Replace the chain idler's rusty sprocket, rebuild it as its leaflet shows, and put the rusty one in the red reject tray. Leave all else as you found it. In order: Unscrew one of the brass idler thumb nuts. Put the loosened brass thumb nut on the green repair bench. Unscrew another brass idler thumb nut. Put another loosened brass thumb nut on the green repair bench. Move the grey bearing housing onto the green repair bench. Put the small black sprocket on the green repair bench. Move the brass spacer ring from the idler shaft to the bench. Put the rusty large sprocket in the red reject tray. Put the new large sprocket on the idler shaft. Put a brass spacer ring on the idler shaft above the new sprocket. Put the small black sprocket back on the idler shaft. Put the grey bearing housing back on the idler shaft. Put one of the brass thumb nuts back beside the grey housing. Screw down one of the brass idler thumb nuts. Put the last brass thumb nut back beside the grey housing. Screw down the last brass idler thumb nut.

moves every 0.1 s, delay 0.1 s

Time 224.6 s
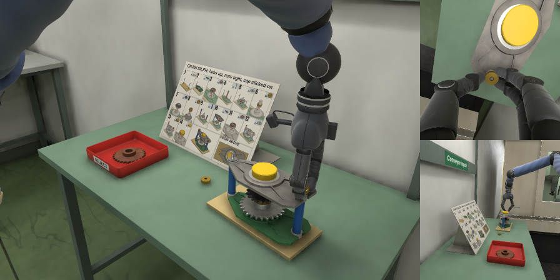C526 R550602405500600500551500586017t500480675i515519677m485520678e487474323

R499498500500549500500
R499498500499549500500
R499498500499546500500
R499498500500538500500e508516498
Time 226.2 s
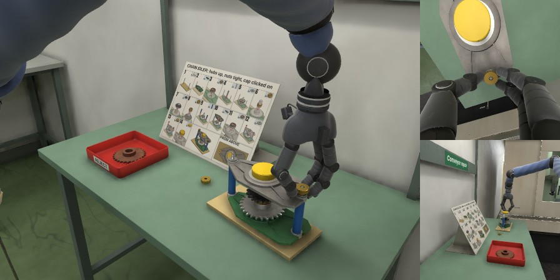C526 R550602405500600500589500545024t500476675i515523678m485523678e489481320

R500498500500452500500t500499500i500502500m500503500
R500498500500452500500t500499501i500502500
R500498499500453500500t500499501i500502500
R500498500500453500500t500498501
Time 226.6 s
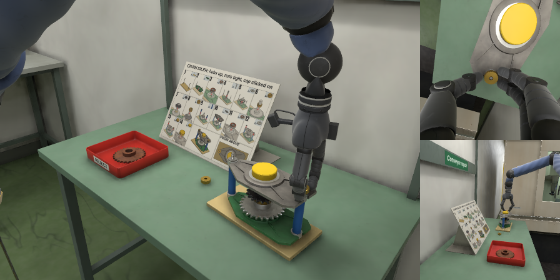C526 R550602405500600500536500593030t500473676i515525678m485526678e487474324

R500498500500452499500e500491510
R499499500500452499500
R499499500501451500500
R500498501500451500500
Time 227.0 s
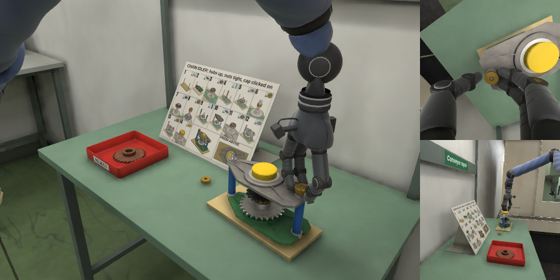C526 R550602405500600500465500594032t500472676i515526678m485527678e486468328

R500498501500450500500
R500498501500450500500
R500498501500450500500
R499499501501450500500
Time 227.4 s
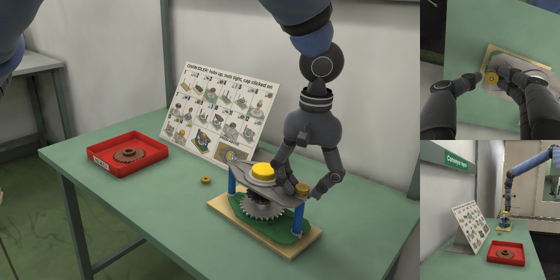C526 R551602405500600500410500544032t500472676i515526678m485527678e484461334

R498499501501450500500
R499498501500451499500
R499498501500451499500
R498498501500450500500
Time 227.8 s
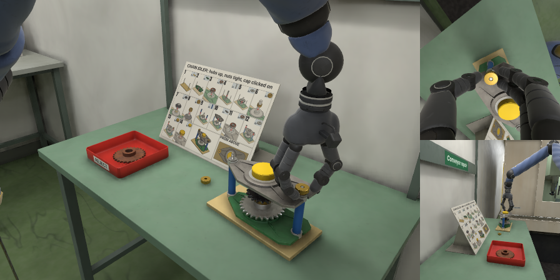C526 R550602406500600500404500471032t500472676i515526678m485527678e482454341

R498499500501450500500
R499499500501450500500
R499498500500451500500
R498498500500457500500
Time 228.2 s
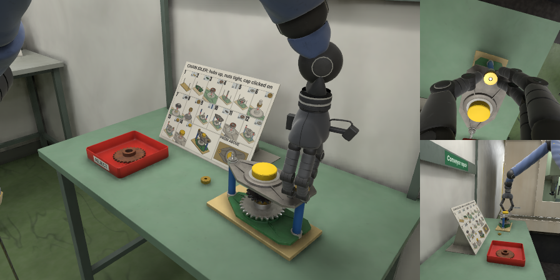C526 R550602406500600500451500413032t500472676i515526678m485527678e480447349

R498498500500466500500
R498498500501479500500
R498498500501491500500
hold
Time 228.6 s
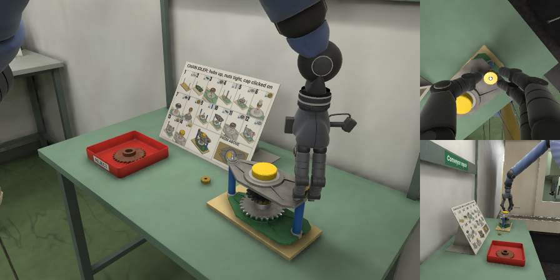C526 R550602406499600500492500400032t500472676i515526678m485527678e479443356

hold
R499499500
Rt500509500i500492500m500491500
Rt500512500i500489500m500488500
Rt500507500i500493500m500493500
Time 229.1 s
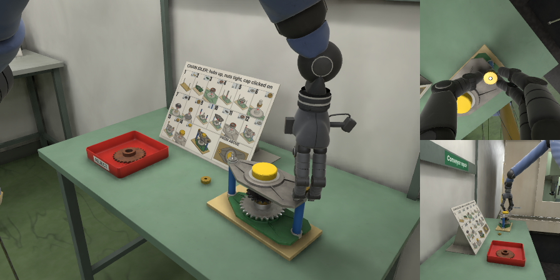C526 R550602406499600500493500400024t500476677i515523678m485523678e479443356

Rt500505497i500498498m500498498
Rt500517492i500490495m500489495
Rt500527486i500481491m500481491
R499498500500504500500t500527486
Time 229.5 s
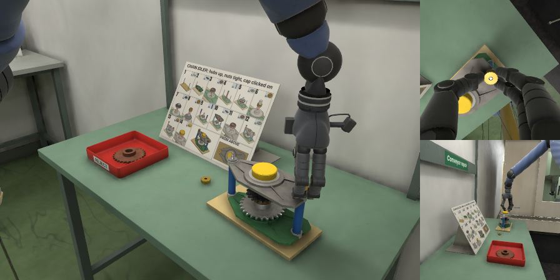C526 R550602406499600500493500400018t500478676i515520677m485519677e479443356

R500498500500509500500t500528486i500479492m500479491
R500497500500519500500
R500497499500531499500t500527487
R501498499500540499500
